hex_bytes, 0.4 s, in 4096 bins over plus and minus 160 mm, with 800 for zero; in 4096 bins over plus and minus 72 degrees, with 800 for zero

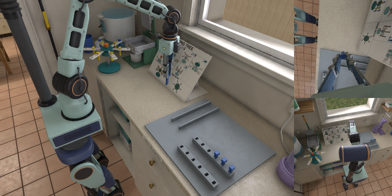R 100 553 883, 0 100 0, 54 0 84, 19. Base. Camera 793, 0 63 78, 100 0 0

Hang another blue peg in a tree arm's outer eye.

BC8A327C87FF804711FFF800800800
